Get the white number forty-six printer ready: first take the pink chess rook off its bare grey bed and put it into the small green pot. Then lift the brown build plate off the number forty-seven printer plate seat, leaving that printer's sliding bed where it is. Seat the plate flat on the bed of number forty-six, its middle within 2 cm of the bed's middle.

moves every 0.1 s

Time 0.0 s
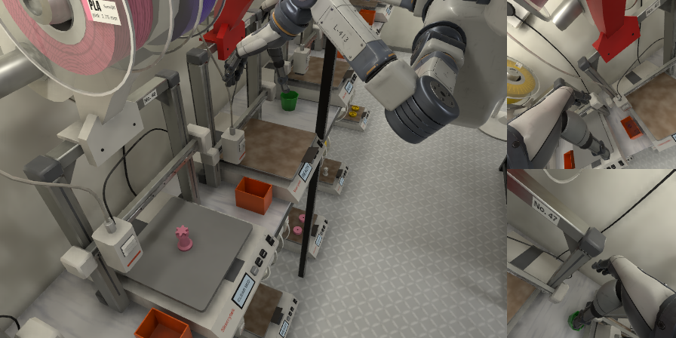C542 R512602530500600500409500542096t515488623i521606624m504606625r487607622l472604602e585576560 L500588421501600499591499459096t515512623i521394624m504394625r487393622l472396602e563572367

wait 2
Li501500500r500511501l500502501
Li502500500m501500500r500542494l502524507
Li502500500m502500500r502563467l506554496
Lr503550448l507561468
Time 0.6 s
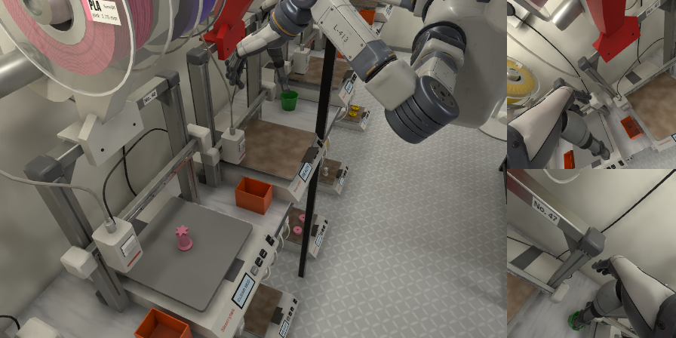C542 R512602530500600500409500542096t515488623i521606624m504606625r487607622l472604602e585576560 L500588421501600499591499459096t515512623i523395624m505394625r488438613l474424609e563572367

Ll505538455
Ll501511465
Ll500500486
Lt500499500i501501500m500501500r500499495l500499494
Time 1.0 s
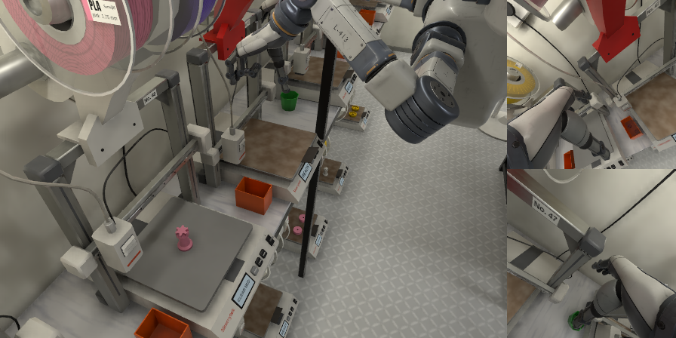C542 R512602530500600500409500542096t515488623i521606624m504606625r487607622l472604602e585576560 L500588421501600499591499459096t515512623i523394624m506394625r490460570l478462563e563572367

L497505497499500501500t500488501i500515501m500512500
L493512493496500502500i500515501
L487523486493501503500t500486501i500513500m500512500r500500499
L482534479490501505500t500488500i500509500m500512500
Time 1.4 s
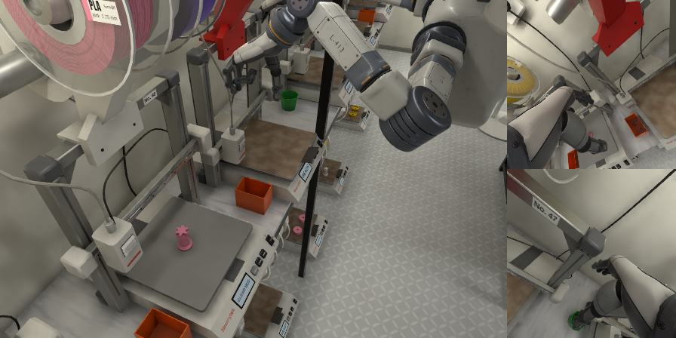C542 R512602530500600500409500542096t515488623i521606624m504606625r487607622l472604602e585576560 L497594417498600493591499458077t515500624i523410625m506406625r490459566l478461560e561579368

L479539476489501507500t500494500i500505500m500511500
L477541475488501507500t500495500i500504500m500505500
L477541475487502508500t500496500
L477541476487502509500t500488500i500506500m500503500r500500498l500499498
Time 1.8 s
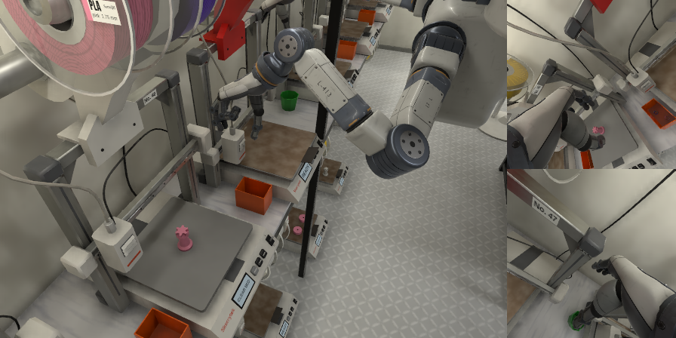C542 R512602530500600500409500542096t515488623i521606624m504606625r487607622l472604602e585576560 L487611406487596477590501456061t515491624i523416625m506415625r490460566l478461560e561598371

L476540476488502509500t500497500i500502500r500500499l500499499e513521501
L475540474488502509500t500502500i500499500m500501500r500500501
L474541472488503509500r500500501l501500501
L473541472489504510500
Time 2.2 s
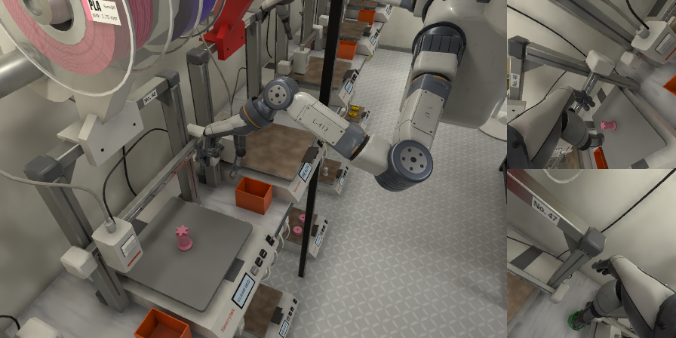C542 R512602530500600500409500542096t515488623i521606624m504606625r487607622l472604602e585576560 L475628394475589461588504453057t515489624i523417625m506417625r490460566l479461559e566606372

L474539472489504511500t500501500
L475537472489503511500
L479531476491503510500
L484524480493503508500
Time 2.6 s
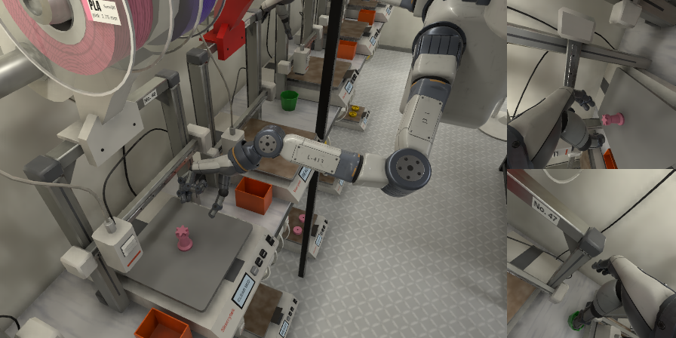C542 R512602530500600500409500542096t515488623i521606624m504606625r487607622l472604602e585576560 L464644382461577450585509448058t515490624i523417625m506417625r490460566l479461559e568612375

L491515487496502505500
hold
hold
hold
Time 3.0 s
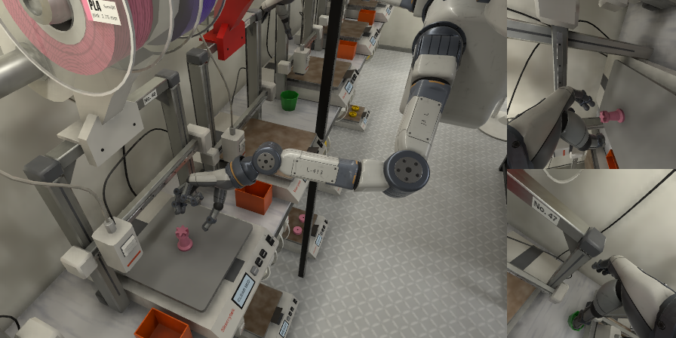C542 R512602530500600500409500542096t515488623i521606624m504606625r487607622l472604602e585576560 L462647378457574448583511446058t515490624i523417625m506417625r490460566l479461559e569614375

L499501499t500499500i500501500m500501500
L495506497t500496500i500502500m500502500
L491512495t501484499i500508500m500508499r500500498l500500499
L488516495500501501500t500496500i500502500m500502500r499500500l500501500
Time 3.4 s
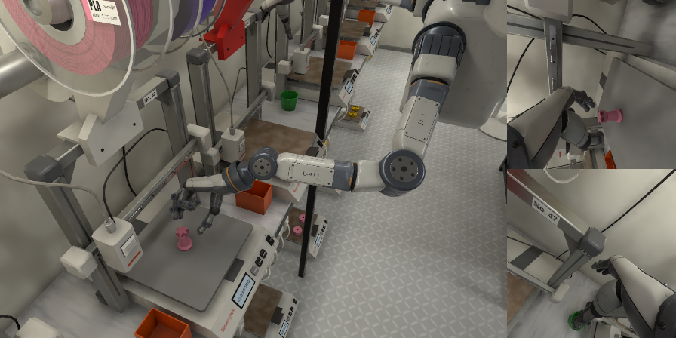C542 R512602530500600500409500542096t515488623i521606624m504606625r487607622l472604602e585576560 L459651377456574448583511446045t515481624i523421625m506422625r490460565l479461559e567614376

L486518495t501484497i500509499m500509498r500500498l500500499
L488517495t499505500i501500500m500499500r500500501l500500501
L491514495i500499500
L495508497
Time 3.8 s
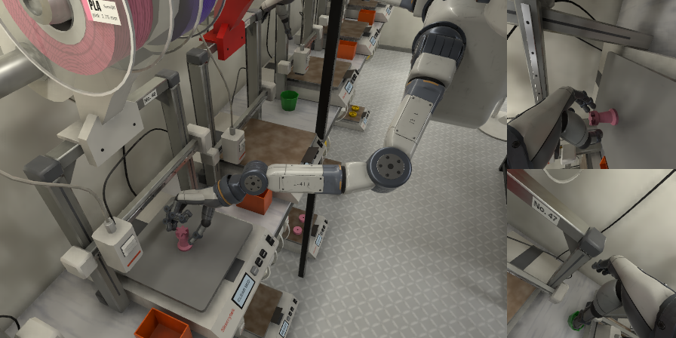C542 R512602530500600500409500542096t515488623i521606624m504606625r487607622l472604602e585576560 L455658375456573448583512445046t515483624i524422625m506422625r490460566l479461560e563615380

hold
hold
hold
L499500501t501495500i500505500m500504500
L499501502
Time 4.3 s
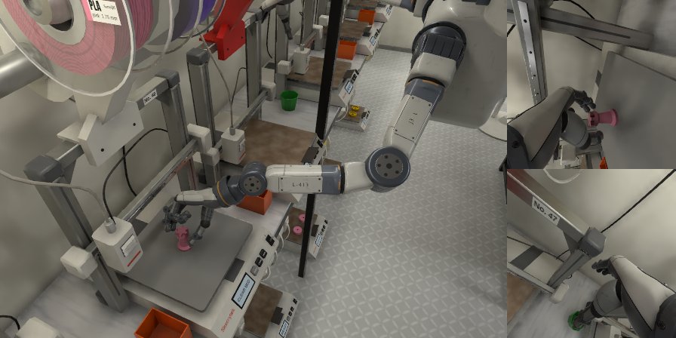C542 R512602530500600500409500542096t515488623i521606624m504606625r487607622l472604602e585576560 L454658375455573448583512445044t515482624i524424625m506423625r490460566l479461560e562615380

Lt500495500i500505500m500504500
L500500501t500496500i500504500m500504500
Lt500497500i500504500m500504500
Lt500497500i500504500m500504500
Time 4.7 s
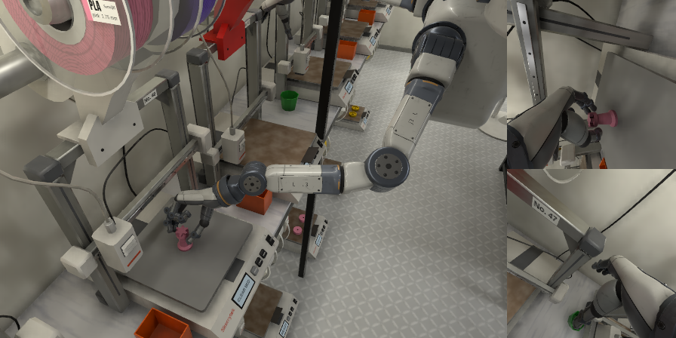C542 R512602530500600500409500542096t515488623i521606624m504606625r487607622l472604602e585576560 L454658375455573448583512445034t515478624i523430625m506428625r490460566l479461560e562615380

Lt500496500i500504500m500504500
Li500504500m501504500
Lt500496500i500504500m501504500
L501497499t500501500i500499500m500504500
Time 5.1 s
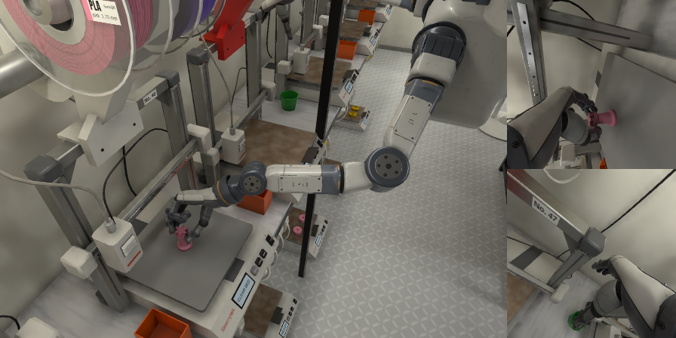C542 R512602530500600500409500542096t515488623i521606624m504606625r487607622l472604602e585576560 L454658375455573448583512445027t515475624i524433626m507433625r490460566l479461560e562615380

L505489498i500499500m500504501
L510482500500501500500m500504501
L518480507500504501500m500505500
L526480517500507503500m500506500
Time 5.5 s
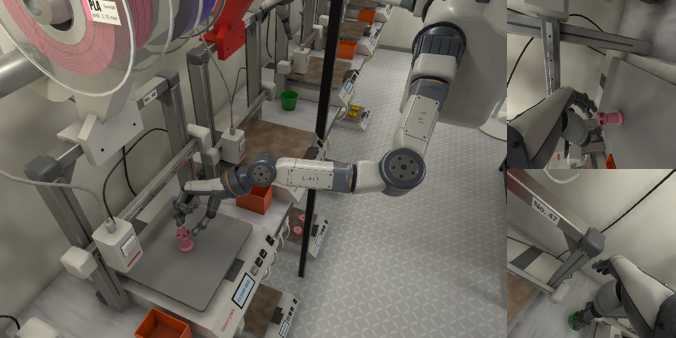C542 R512602530500600500409500542096t515488623i521606624m504606625r487607622l472604602e585576560 L460650377452572450580513442026t515476624i524432625m506439626r490460566l479461560e567613375

L533486530500511504500m500506500
L536490538500513505500m500506500
L536492542500513506500m500506499
L534493543501513506500m500506499
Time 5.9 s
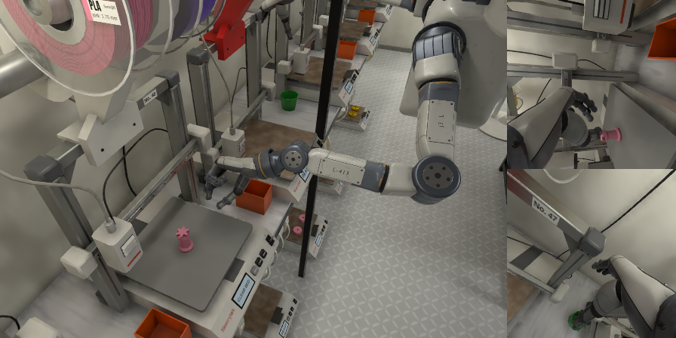C542 R512602530500600499409500542096t515488623i521606624m504606625r487607622l472604602e585576560 L475645394438568460567519428022t515476624i524432625m506446625r490460566l479461560e581614371

L535495545501514506500t500493499i500503499m500502498r500500499l500500499
L534496545500515505500t500498500i500502500m500501500r500501500l501500500
L531496545500515504500t500495500i500505500m500501501r500501500l501500500
L528497546501515504500t500496500r500500501
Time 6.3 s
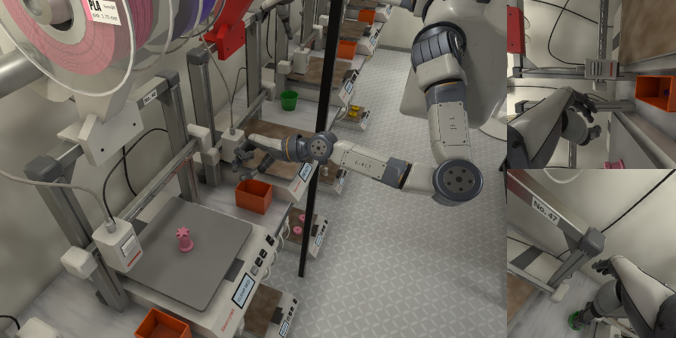C542 R512602530500600500409500542096t515488623i521606624m504606625r487607622l472604602e585576560 L488643415426563476548524416015t515472624i524436625m507449625r490460566l479461560e592616371

L526500547501515504500t500495500i500505500
L523502547502516503500t500495500i500505500
L520502548502516502500t500496500i500505500
L518503550501517501500t500496500i500505500
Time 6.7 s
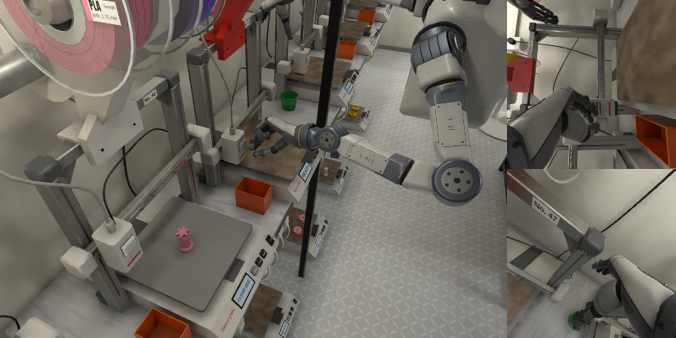C542 R512602530500600500409500542096t515488623i521606624m504606625r487607622l472604602e585576560 L498643437420560495526527407006t515466624i524442625m506449626r490460567l479461560e594616371

L515504549501517501500t500496500i500505500
L514505548501517501500t500496500i500505500
L513506550501517500500t500496500i500506500e474505508
L512506552502517500500t500496500e470507511
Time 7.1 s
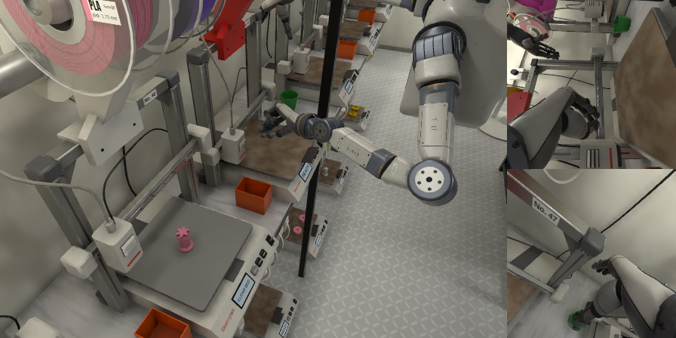C542 R512601530500600500409500542096t515488623i521606624m504606625r487607622l472604602e585576560 L504645459421559516502528404000t515461624i524448626m506449626r490460567l479461560e584618373

L512506553502517500500t500496501
L513508553501517501500t500497500
L512509552501517501500t500493497i499504498m499504498r500500498l500500499
L512509552501517500500t501490496i498505498m499505497r500500497l500500498
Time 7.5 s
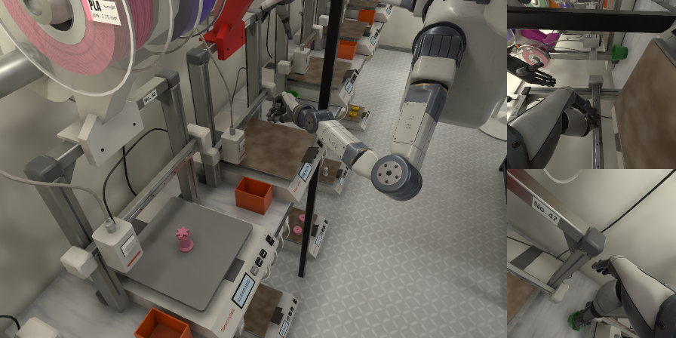C542 R512602530500600500409500542096t515488623i521606624m504606625r487607622l472604602e585576560 L510649483426557536478530407000t515459624i524450625m506450625r490460566l479461559e570621381

L512508551501517500500t501484494i498508497m499508496r500500497l500500497
L512507551501517500500t502484494i498508497m500507496r500500497
L512507552501517500500r500500497l501500497
L511507550500516500500r500500497
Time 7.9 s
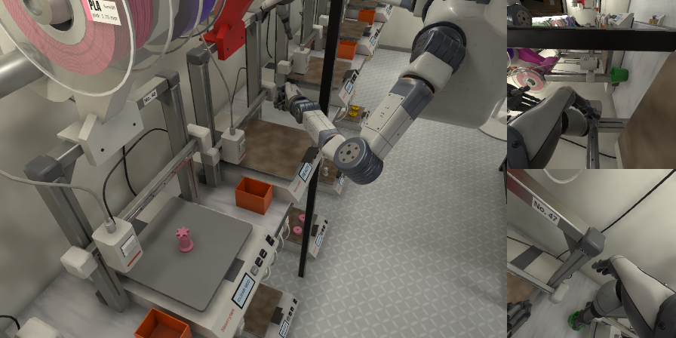C542 R512602530500600500409500542096t515488623i521606624m504606625r487607622l472604602e585576560 L517652506437557553456530416000t516457624i524450625m507451625r490460562l479461556e553620393

L509507550498515500500t501487494i497507497r500500497l500499498
L508506548496514500500r500500497l500500498
L509505547495512500500t501486494l500500498
L511505546495511499500r500499498l500499498
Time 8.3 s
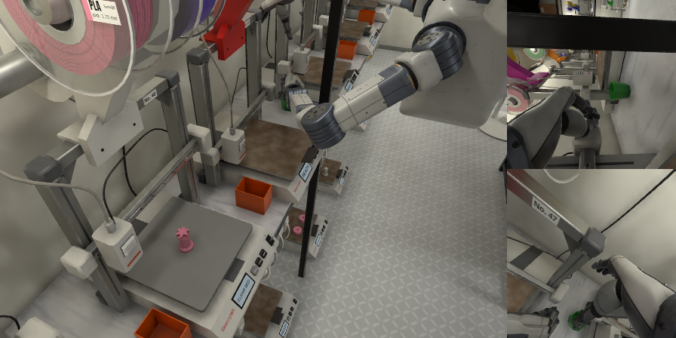C542 R512602530500600500409500542096t515488623i521606624m504606625r487607622l472604602e585576560 L522655528449560561440526424000t515457623i523450625m507451625r491460559l479460553e536611413

L514504547494510499500
L513502547492509500500r499499499l500499499
L514502548491510499500r499499499l500499499e497442582
L511502547490509500500l500499499e513447584
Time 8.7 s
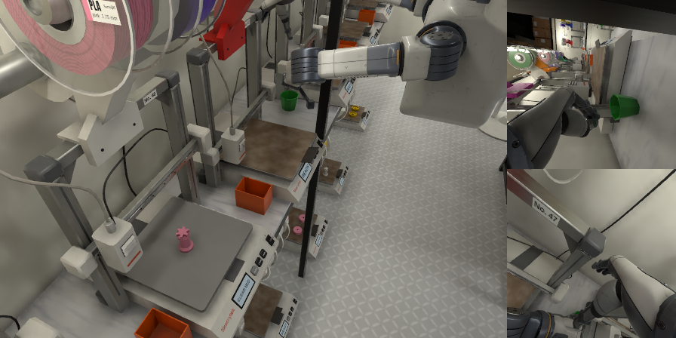C542 R512601530500600500409500542096t515488623i521606624m504606625r487607622l472604602e585576560 L528656549458567561429518432000t515457623i523450625m507451625r490459557l478459552e529590444

L510503540490507500500r500499499e524467569
L509503530491505499500r500499499e526483549
L506501519r500498499e519492529
L503500507498500500500e507498510
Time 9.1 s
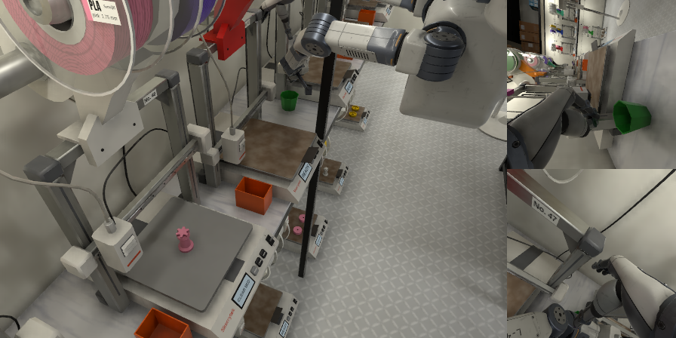C542 R512601530500600500409500542096t515488623i521606624m504606625r487607622l472604602e585576560 L531657560462573556425512435000t515457623i523450625m507451625r490457556l478458551e539580467

hold
hold
L500501500
hold
L499501498
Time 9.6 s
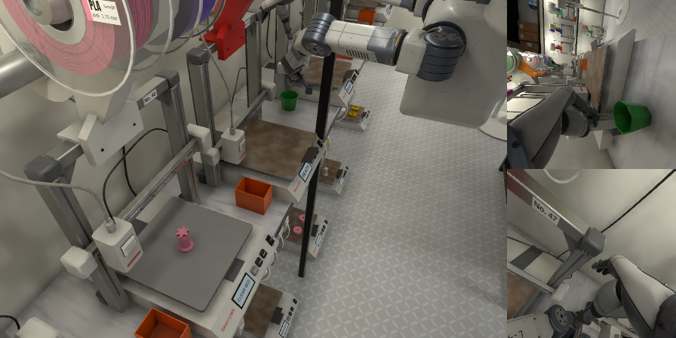C542 R512602530500600500409500542096t515488623i521606624m504606625r487607622l472604602e585576560 L531657560462574556425511434000t515457623i523450625m507451625r490457556l478458551e540580467

L497501489502500498500t501496498i500498500m500497499r500501502l500501501
L495502478504500497500t500514500i501485501m500483501r500503504l501501503e481512470
L491503466506498497500t500525501i501477500m500476501r500503509l501502505e475520449
L489503456508496497500t499524502i500479500m499478501l500501504e477524439
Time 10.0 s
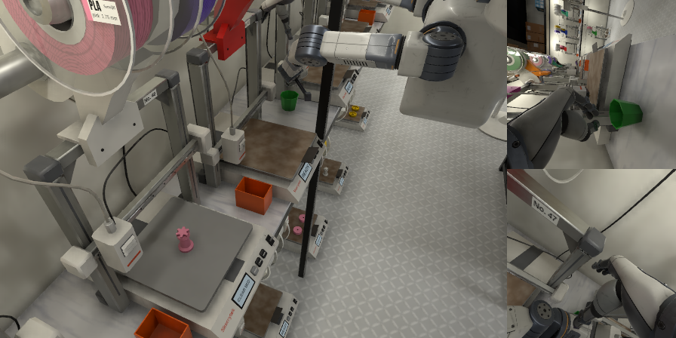C542 R512602530500600499409500542096t515488623i521606624m504606625r487607622l472604602e585576560 L529658551463572559427517434017t516468624i524437626m507436625r490460561l479460554e532585455

L489503450507492497500i500486500r500500505
L490502448505489497500i500494500l500500502
L490501448504488498500
L489501447503487498500r500500501l500500502
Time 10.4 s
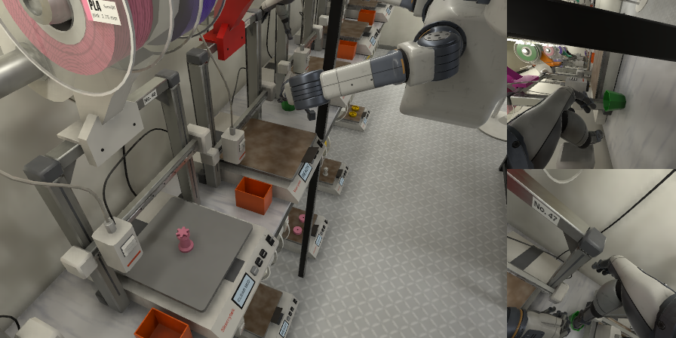C542 R512602530500600499409500542096t515488623i521606624m504606625r487607622l472604602e585576560 L524659529457568560438526426044t515482625i524424626m506424625r490460566l478460557e529598424

L489501446502485498500
L489500447502485498500
L487500448502485499500
L486499450502485499500l501501501
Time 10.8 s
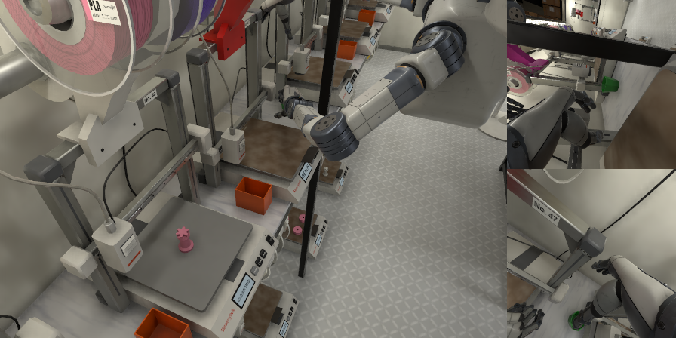C542 R512602530500600499409500542096t515488623i521606624m504606625r487607622l472604602e585576560 L519659506447568551456530415044t515482625i524423626m506424625r490460566l478460559e542610398

L485500448502484498500
L486499447502485498500
L488499447502485498500
L489498449502486499500
